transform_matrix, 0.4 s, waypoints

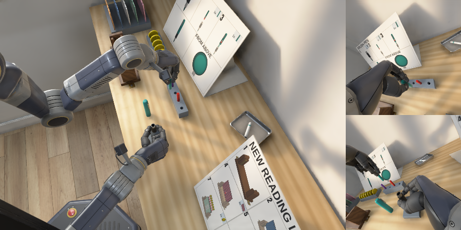R 404 270 850, -7 94 -34, 100 7 0, 2, tips 16 34 124, 16 58 125, 6 45 62, -10 43 56, -22 42 51. L 471 403 935, 0 2 -100, -73 -68 -1, 1, tips 15 -38 124, 24 -53 126, 6 -54 126, -10 -42 56, -22 -42 51. Base. Camera 484 -205 1666, -1 54 -84, 100 -7 -6
right matrix: -0.023 0.997 -0.068 0.404 0.341 0.072 0.937 0.270 0.940 -0.001 -0.341 0.850; gripper: 0.002; thumb: 0.016 0.034 0.124; index: 0.016 0.058 0.125; middle: 0.006 0.045 0.062; ring: -0.010 0.043 0.056; little: -0.022 0.042 0.051
left matrix: 0.679 -0.734 0.003 0.471 -0.734 -0.679 0.015 0.403 -0.009 -0.012 -1.000 0.935; gripper: 0.001; thumb: 0.015 -0.038 0.124; index: 0.024 -0.053 0.126; middle: 0.006 -0.054 0.126; ring: -0.010 -0.042 0.056; little: -0.022 -0.042 0.051
base: 0.000 0.000 0.000

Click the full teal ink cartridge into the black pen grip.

right matrix: -0.021 0.997 -0.068 0.403 0.344 0.072 0.936 0.269 0.939 -0.003 -0.344 0.848; gripper: 0.000; thumb: 0.017 0.065 0.110; index: 0.022 0.029 0.110; middle: 0.006 0.045 0.063; ring: -0.010 0.043 0.055
left matrix: 0.795 -0.607 -0.007 0.425 -0.606 -0.794 0.043 0.316 -0.032 -0.030 -0.999 0.945; gripper: 0.000; thumb: 0.016 -0.046 0.121; index: 0.023 -0.049 0.124; middle: 0.006 -0.050 0.123; ring: -0.010 -0.043 0.056; little: -0.021 -0.041 0.052
